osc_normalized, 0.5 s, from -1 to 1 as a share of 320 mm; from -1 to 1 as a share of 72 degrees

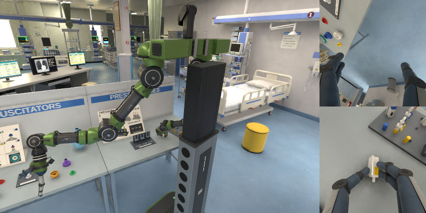R 439 -242 780, 24 -56 -79, -77 -61 20, 15, tips 0 -15 145, 12 17 147, -12 17 146. L 320 820 987, 18 44 -88, -89 -30 -34, 126, tips 0 75 145, 12 -73 147, -12 -73 147. Base. Camera -603 794 1717, 67 -63 -39, -68 -73 2

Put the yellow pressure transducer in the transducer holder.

[-0.003, 0.001, 0.054, 0.089, -0.017, -0.022, 1.00, 0.000, 0.000, 0.000, 0.000, 0.000, 0.000, 0.000, 0.000, 0.000, 0.000, 0.000, 0.000, 0.000, 0.000, 0.000, -1.00, 0.000, 0.000, 0.000, 0.000, 0.000, 0.000, 0.000, 0.000, 0.000, 0.000, 0.000, 0.000]
